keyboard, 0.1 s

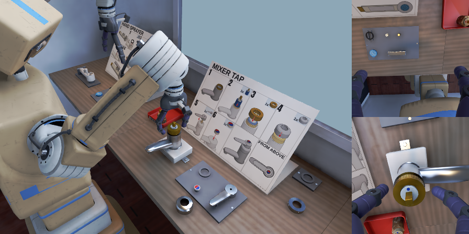R -6 562 660, 0 100 0, -89 0 -46, 64, tips 0 -41 145, 0 40 146. L -248 407 929, 0 100 0, 64 0 -77, 126, tips 0 75 146, 0 -74 147. Base. Camera 677, 0 62 79, 100 0 0

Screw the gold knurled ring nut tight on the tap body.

R> f1 q11 x1
